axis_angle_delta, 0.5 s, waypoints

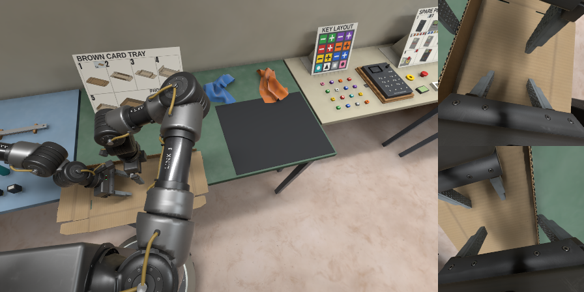R 432 -123 836, 1 0 -100, 100 10 1, 108. L 382 -66 798, 6 -55 -83, -99 -11 0, 69. Base. Camera 85 -363 1606, 47 -9 -88, -12 -99 4

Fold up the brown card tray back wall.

right position: -2.9 -0.3 -1.8; rotation: -0.15 0.98 0.16 0.7; gripper: 10.8
left position: 0.3 0.2 -0.7; rotation: 0.78 0.24 0.57 0.9; gripper: 7.0
base: 0.0 0.0 0.0
